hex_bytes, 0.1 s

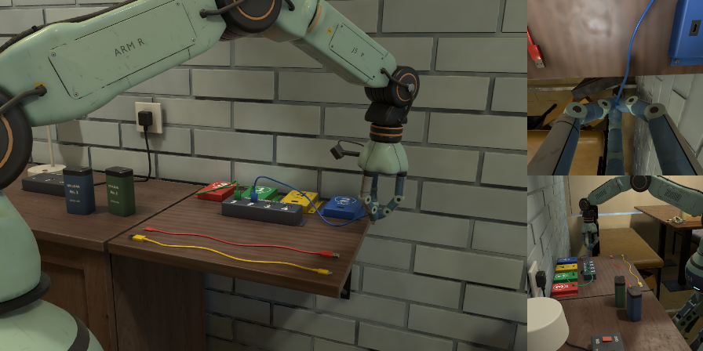R 227 306 851, -3 100 2, 80 1 60, 0, tips 0 -5 145, 5 6 145, -2 2 143. Base. Camera 1159, 0 26 97, 100 -1 0

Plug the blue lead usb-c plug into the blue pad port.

8377787B8800800800FFF800800800800800800800800800800800800
